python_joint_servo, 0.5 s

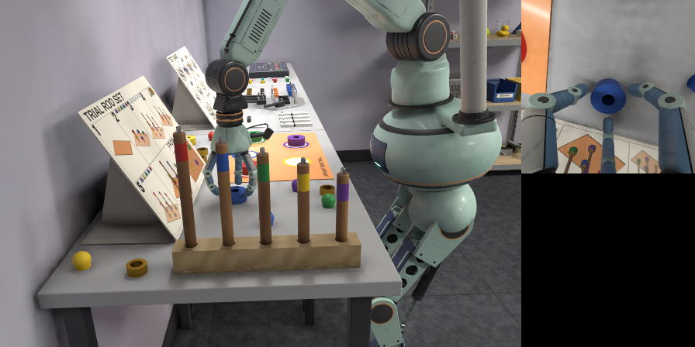R joints -26 42 96 -6 35 -49, 456 239 32, 0 0 -100, 18 98 0, 66, tips 0 -41 146, 35 20 146, -35 21 146. Torso joints 285. Base. Camera 387 1221 433, 1 -94 -35, -100 1 -4
arm.servo_j([-0.461, 0.741, 1.677, -0.097, 0.615, -0.857])
arm.gripper.move(0.066)
arm.move_thumb(0.000, -0.041, 0.146)
arm.move_index(0.035, 0.020, 0.146)
arm.move_middle(-0.035, 0.021, 0.146)
torso.move(0.285)
base.move(0.000, 0.000, 0.000)

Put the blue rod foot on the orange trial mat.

arm.servo_j([-0.459, 0.777, 1.671, -0.101, 0.585, -0.854])
arm.gripper.move(0.064)
arm.move_thumb(0.000, -0.040, 0.147)
arm.move_middle(-0.035, 0.020, 0.146)
